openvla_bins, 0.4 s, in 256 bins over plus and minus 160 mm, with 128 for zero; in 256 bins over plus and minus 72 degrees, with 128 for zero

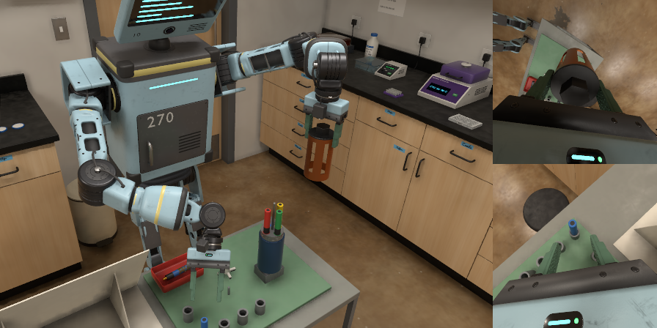R -105 343 1063, -6 99 -15, -99 -7 -10, 57. L 212 -73 1159, -2 85 52, 80 33 -51, 75. Base. Camera 978, 3 -85 -52

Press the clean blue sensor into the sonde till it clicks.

130 133 123 125 137 127 131 128 128 128 128 128 128 143 128 128 128
